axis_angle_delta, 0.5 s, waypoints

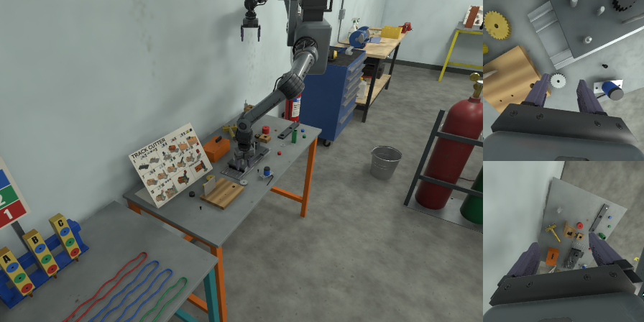R 340 -218 594, 0 0 -100, -100 0 0, 94. L 359 494 100, 5 -8 -100, -91 -40 -2, 55. Base. Camera 286 1860 1079, 5 -82 -57, -100 -5 -1

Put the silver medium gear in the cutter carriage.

right position: 0.0 0.0 -0.1; rotation: 0.59 0.81 -0.04 0.1
left position: 0.0 2.5 -4.4; rotation: 0.69 0.47 -0.55 6.5
base: 0.0 0.0 0.0
